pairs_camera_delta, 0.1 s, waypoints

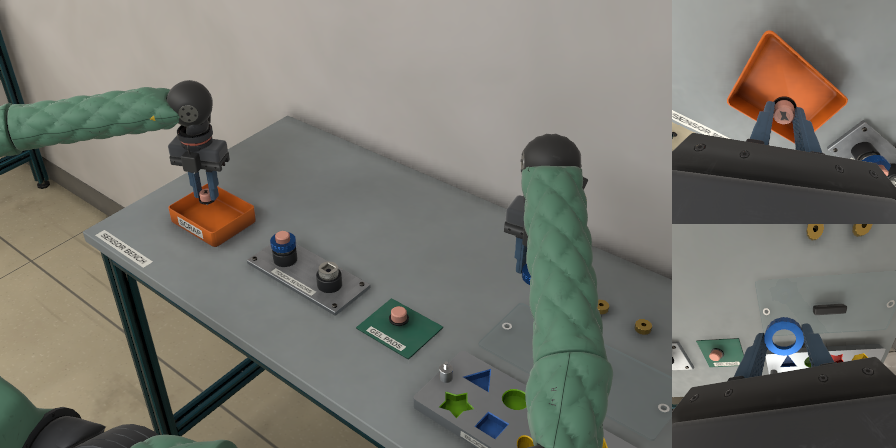R 330 75 1344, 6 79 61, 84 29 -47, 48. L -270 -66 1711, 6 80 60, 95 15 -28, 26. Camera 1042, -6 -80 -60

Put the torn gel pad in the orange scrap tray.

R: position x=+1 y=+0 z=+0 grip=-13 | L: position x=+1 y=+15 z=+12 rotation rx=+0.0 ry=+0.1 rz=-0.1 grip=-2
